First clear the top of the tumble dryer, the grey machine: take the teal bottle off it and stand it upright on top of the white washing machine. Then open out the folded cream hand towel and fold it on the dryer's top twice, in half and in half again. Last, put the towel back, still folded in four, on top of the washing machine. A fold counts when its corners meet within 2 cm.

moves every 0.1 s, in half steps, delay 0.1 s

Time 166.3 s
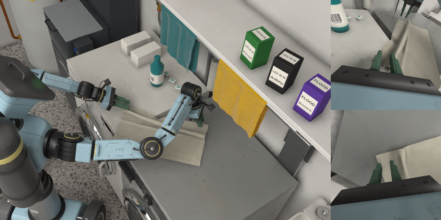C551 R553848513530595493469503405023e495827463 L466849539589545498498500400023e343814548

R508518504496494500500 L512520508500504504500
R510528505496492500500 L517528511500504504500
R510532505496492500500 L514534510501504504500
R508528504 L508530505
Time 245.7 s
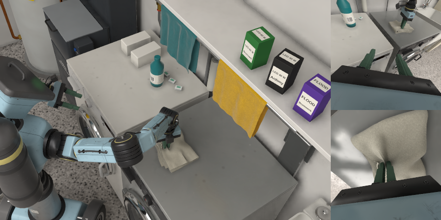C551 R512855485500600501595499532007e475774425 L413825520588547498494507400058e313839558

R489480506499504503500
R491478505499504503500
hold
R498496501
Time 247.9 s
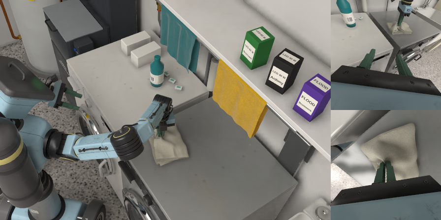C551 R505848495500600500597500522006e475770431 L413825520588547498494507400058e313839558

R496528500500502500500
R497526499500502500500
R497516499
hold
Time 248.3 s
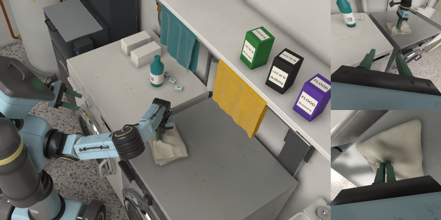C551 R504853496500600500598500521006e476772432 L413825520588547498494507400058e313839558

hold
hold
R498484507
R495466515
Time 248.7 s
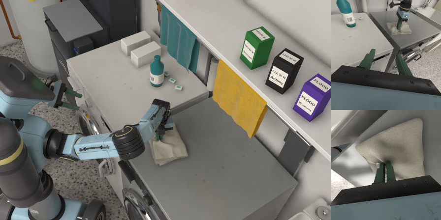C551 R504854496500600500598500521006e476772432 L413825520588547498494507400058e313839558

R491458527
R489462538498500501500
R487478545e507492536
R484500544
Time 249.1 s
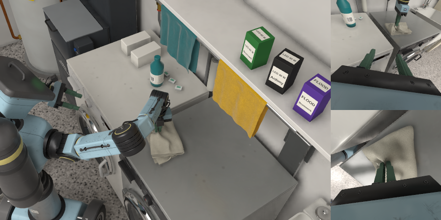C551 R502845502500600499598500521006e476770434 L413825520588547498494507400058e313839558

R488522530
R495536515
R499538503
R501532497
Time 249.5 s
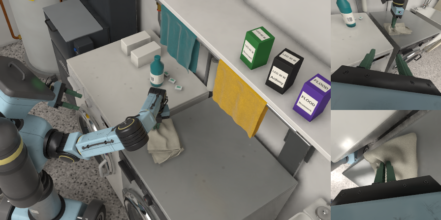C551 R500851508500600499598501521006e479771440 L413825520588547498494507400058e313839558

R501518497
hold
R500502500
hold
R500502500500500500532
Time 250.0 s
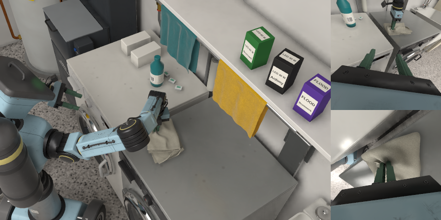C551 R500854507500600500598500521006e480773441 L413825520588547498494507400058e313839558

hold
hold
hold
hold
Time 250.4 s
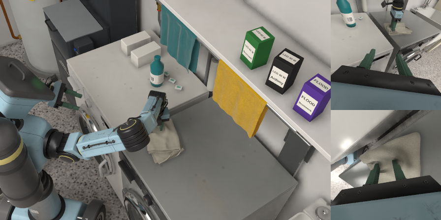C551 R500854507500600500598500521038e480773441 L413825520588547498494507400058e313839558

hold
R500498500
R500482500
R505464496e486484490
R521454477502500499500e481482477
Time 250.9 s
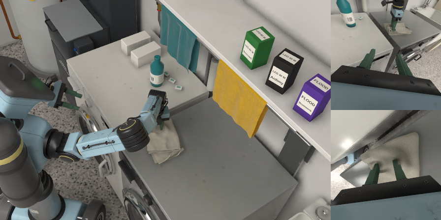C551 R500851507500600500598500521038e479772440 L413825520588547498494507400058e313839558

R541452455501500497496
R559466434
R568482424500500500497
R568490426
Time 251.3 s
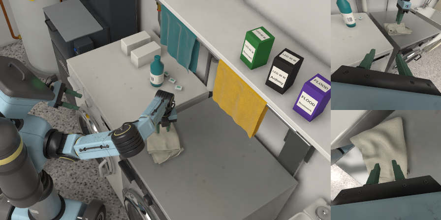C551 R510843496500600501598499521031e476770433 L413825520588547498494507400058e313839558

R562490432e495508474
R547494448e494502485
R532496465
R515498482
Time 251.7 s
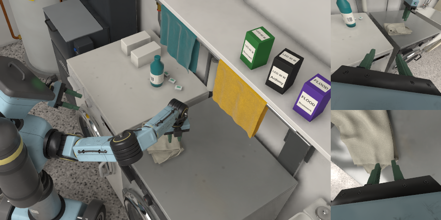C551 R521841483500600501598500521031e474772426 L413825520588547498494507400058e313839558

R504498494
hold
hold
R509508514500496500490
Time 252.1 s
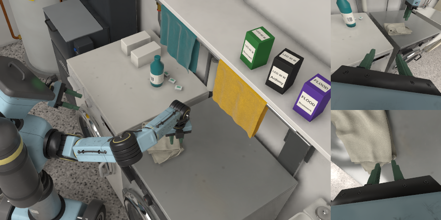C551 R522841482500600500598500521031e474773426 L413825520588547498494507400058e313839558

R520516525500494500479
R524522531498494501500
R525522533498494501489
R524526531499492498500
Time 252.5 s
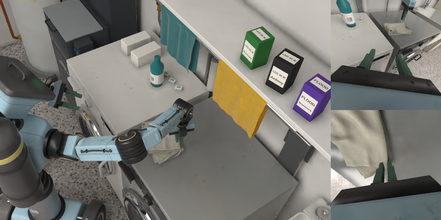C551 R526844487500600500597500525003e478776430 L413825520588547498494507400058e313839558

R520530527499492498500
R512534515
R504534505
R501530491
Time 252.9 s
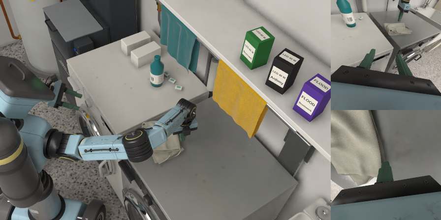C551 R530851491500600499596500529000e483781435 L413825520588547498494507400058e313839558

R502522482
R504512475e491492486
R505504473e491490486
R507500472e493494486
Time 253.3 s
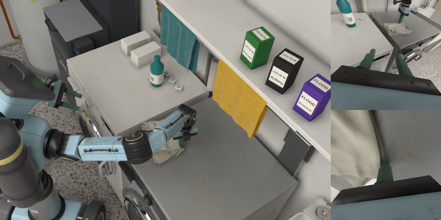C551 R531855487501600499596500529000e483782433 L413825520588547498494507400058e313839558

R509502473e493498488
R509502473e494498489
R510502475
R512502476
